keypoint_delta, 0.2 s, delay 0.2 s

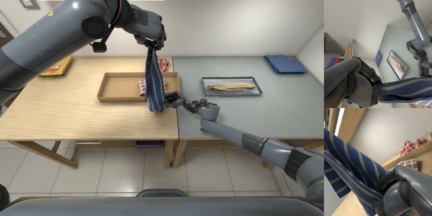R 8 530 410, -96 14 -24, -24 0 97, 8, tips 17 37 122, 25 62 124, 6 61 124, -13 40 66. L -30 247 430, 7 82 57, -100 7 2, 0, tips 17 -44 121, 25 -59 124, 6 -53 122, -14 -43 56. Base. Head 0 54. Camera 634, 0 81 58, 100 0 0

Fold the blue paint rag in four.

R500500500498500508502500492t504531485i499482493m500485493r500500495 L500500500t504472484i499518492m500511493r500500500 B500500500
